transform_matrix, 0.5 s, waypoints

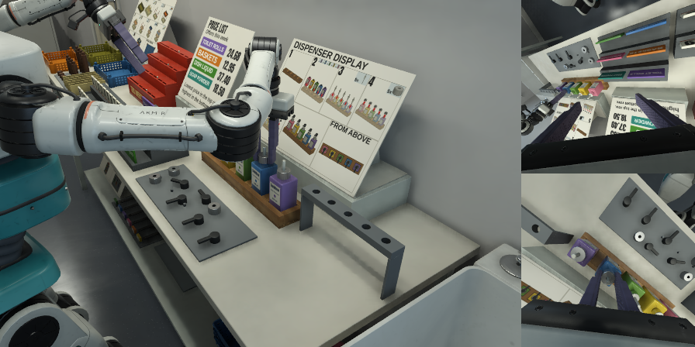R 528 -311 950, 0 1 -100, -25 97 1, 30. L 540 174 1090, 21 -60 -77, 41 77 -48, 128. Base. Camera -177 -895 1445, 66 55 -51, 64 -77 0
right matrix: -0.968 -0.251 0.000 0.528 -0.251 0.968 0.006 -0.311 -0.002 0.006 -1.000 0.950; gripper: 0.030
left matrix: -0.885 0.414 0.213 0.540 0.218 0.773 -0.596 0.174 -0.411 -0.481 -0.774 1.090; gripper: 0.128
base: 0.000 0.000 0.000

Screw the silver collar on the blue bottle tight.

right matrix: -0.897 0.441 0.005 0.528 0.441 0.897 0.003 -0.311 -0.003 0.005 -1.000 0.949; gripper: 0.001
